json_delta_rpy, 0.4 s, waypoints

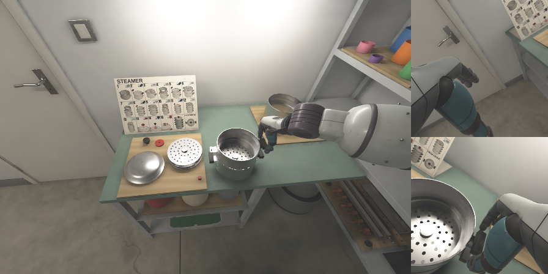R 612 -324 151, 1 0 -100, 100 -3 1, 41, tips 21 16 153, 21 100 155, 9 55 92. L 498 665 263, 0 0 -100, -100 0 0, 119, tips 21 14 152, 30 -130 154, 6 -130 154. Base. Head -8 47. Camera 184 -11 684, 68 -9 -73, -14 -99 0

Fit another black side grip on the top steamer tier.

{"right": {"position": {"x": 0.7, "y": -2.1, "z": 27.0}, "grip": 0.35, "thumb": {"thumb_x": 0.1, "thumb_y": -0.6, "thumb_z": 0.0}, "index": {"index_x": 0.4, "index_y": 0.3, "index_z": 0.0}, "middle": {"middle_x": 0.0, "middle_y": -0.1, "middle_z": 0.6}}, "left": {"position": {"x": 0.1, "y": -0.2, "z": 0.0}}, "base": {"forward": 0.0, "left": 0.1, "turn_left": 0.0}}
